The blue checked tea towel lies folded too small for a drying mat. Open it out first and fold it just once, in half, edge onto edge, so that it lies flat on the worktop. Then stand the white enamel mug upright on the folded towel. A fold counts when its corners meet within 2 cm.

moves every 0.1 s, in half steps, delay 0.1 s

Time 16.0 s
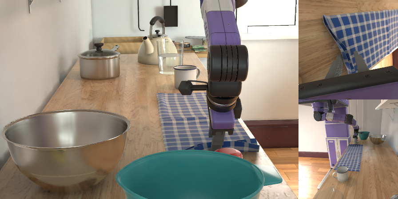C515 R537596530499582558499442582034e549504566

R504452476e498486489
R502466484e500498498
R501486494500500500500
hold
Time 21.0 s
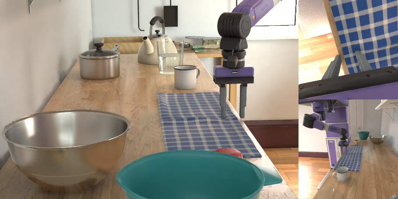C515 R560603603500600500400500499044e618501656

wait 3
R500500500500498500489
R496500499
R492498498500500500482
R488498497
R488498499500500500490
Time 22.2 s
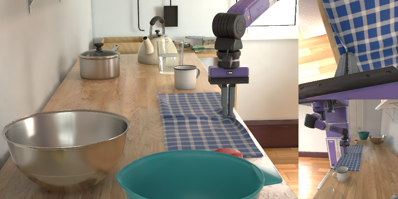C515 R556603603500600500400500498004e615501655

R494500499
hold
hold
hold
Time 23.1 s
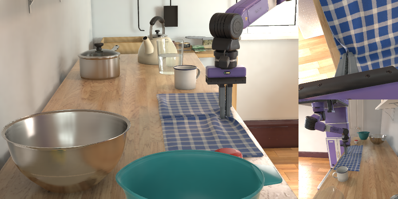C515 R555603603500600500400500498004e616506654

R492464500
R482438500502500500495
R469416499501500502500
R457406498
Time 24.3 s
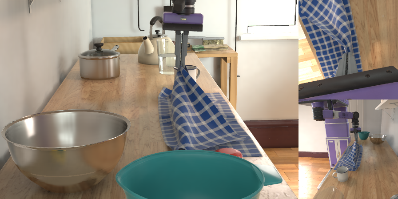C515 R516562602492600501400492499002e594487645

R396490497502500509500
R396506497502500509500
R398520498502500509500
R502496499500500500500
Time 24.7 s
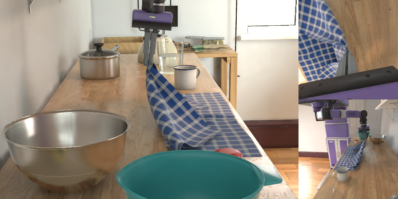C515 R495562602489599502401489499002e583488637

hold
hold
R502502499
R502500500
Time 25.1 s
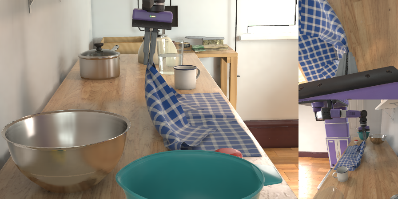C515 R498561602489599502401489498002e583488637

hold
hold
hold
hold
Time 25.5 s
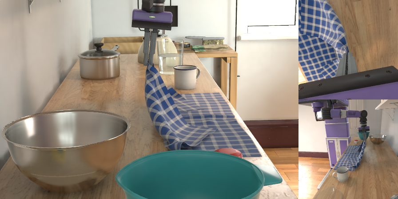C515 R498562602489599502401489499002e583488637

hold
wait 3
R480506499501500502500
R455514497501500504500
R502496499500500500500
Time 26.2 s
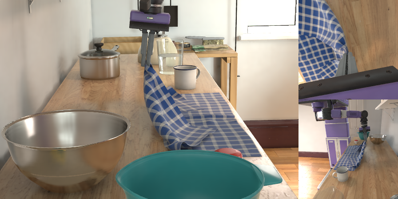C515 R495563602489599502401489499002e581488636

hold
hold
R502498499
R500498498
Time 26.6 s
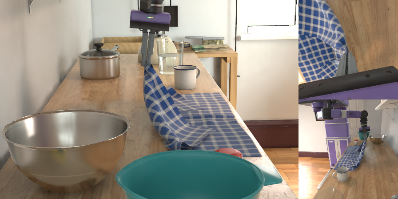C515 R496562602489599502401489499002e582488637

hold
hold
Re500514502
hold
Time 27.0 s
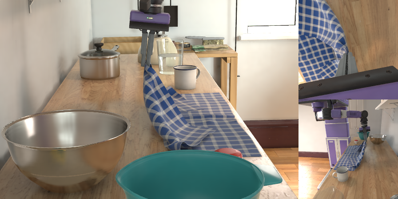C515 R496562602489599502401489499002e581488636

hold
hold
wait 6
R500520500
R496544499501500502500
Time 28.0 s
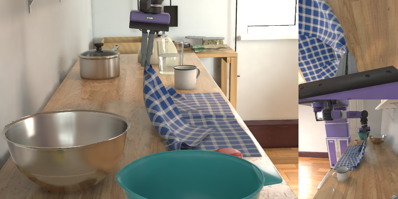C515 R496562602489599502401489499002e581490636

R484564498501500504500
R469570499501500506500
R449564498501500506500
R431552498502500507500
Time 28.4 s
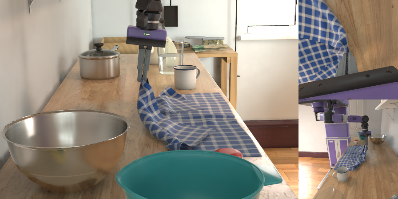C515 R492575602487599502401487499002e579497634

R422544498502498507500
R422542498502498507500
R424542498502500507500
R427544497502500507500
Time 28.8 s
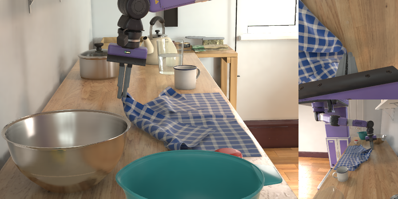C515 R476587602484599503401484498002e569504621

R443540497
R464532497
R484516500
hold
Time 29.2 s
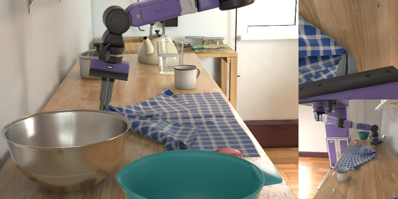C515 R464597602482598504402482498002e559511603

hold
hold
hold
R500496498500500500528
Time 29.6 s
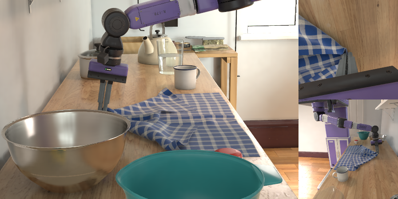C515 R463597602481598504402481498002e559511603

hold
hold
hold
hold
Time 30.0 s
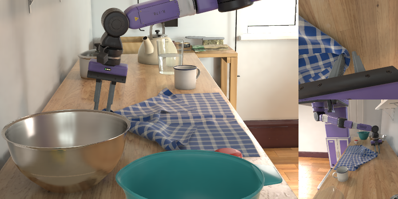C515 R463597602481598504402482498030e559511603

hold
R500492500500500502500
R492482500501500504500
R482468500501500504500
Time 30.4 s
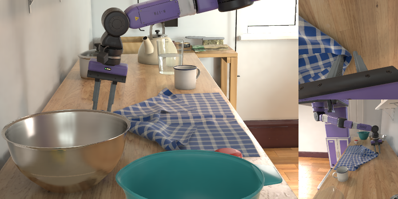C515 R462596602480598504402480498030e559510604

R476452498501500506500
R478440497501500506500
R490438498501500502500
R499450498500500498500
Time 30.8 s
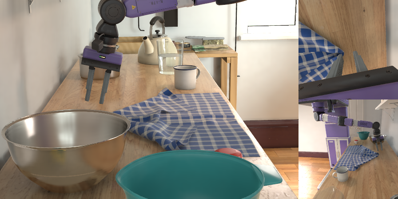C515 R458585602477597505403477498030e558504603

R504474501
R502490499
hold
hold
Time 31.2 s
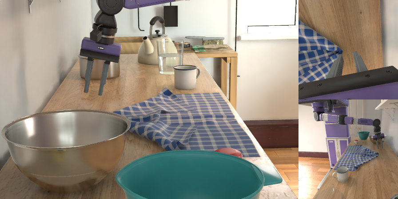C515 R458581602478597505402478498030e557503603

R531508489499504498512
R563516478497508495500
R591518471496510493500
R608514462496512491500
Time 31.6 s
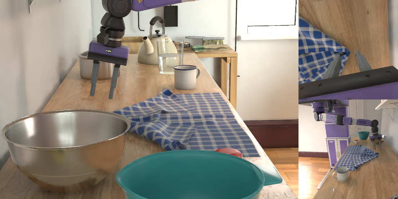C515 R466584599480598504402480502042e561503610

R617510458495514488500
R619506457495516488500e548508559
R621502457495516488500
R619500457495514488500
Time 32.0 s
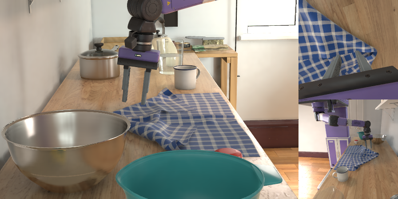C515 R494587589488599503402488514042e575504629

R619498457497514489500
R619502459497514489500
R608524462497514489500
R595548465497512489500
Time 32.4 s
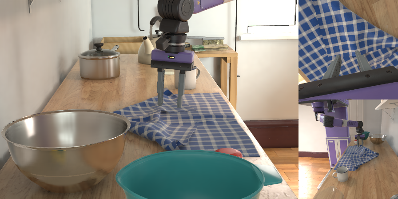C515 R518589580495600501403495525042e583505636

R568556475498508491500
R541550485498506493500
R518528492
hold
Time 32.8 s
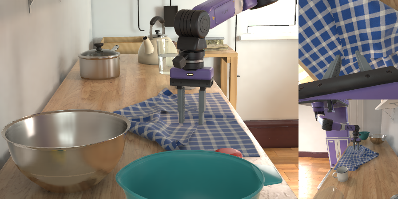C515 R528599577500600500404500529042e585511637

R502496499
hold
R502498499
R502506500
R502514500
R502514499
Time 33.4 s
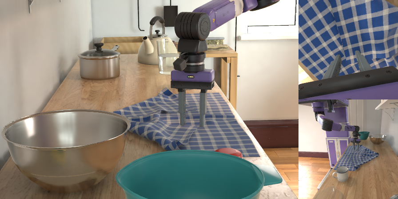C515 R528600577500600500404500529042e586512636

R502508499
R502504499
hold
hold
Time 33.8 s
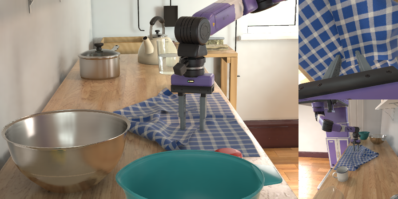C515 R528603577500600500404500529042e586514636

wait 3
R502500500
R500500500500500500489
R498500501
R493500502500500500479
R491500502
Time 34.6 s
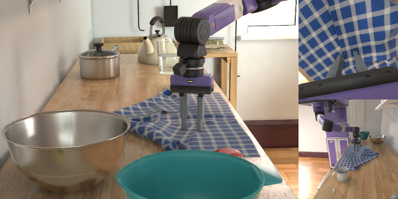C515 R527603577500600500404500529022e586514636

R491500502500500500490
R489500503
R489500503500500500494
R489500502500500500494
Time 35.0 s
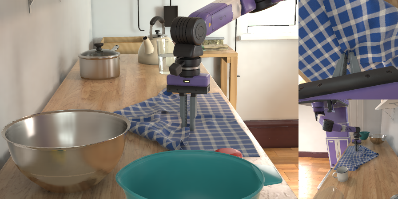C515 R525603578500600500404500529003e585514635

R491500502
hold
hold
hold
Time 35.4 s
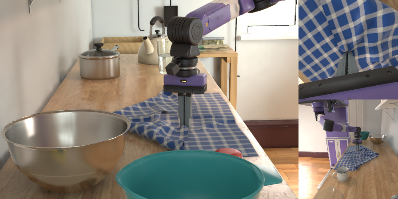C515 R523603578500600500404500529003e584513635

hold
R493476494
R484450488500498500500
R474430479497490503500
R469426474495480505500
R467436474494472507500
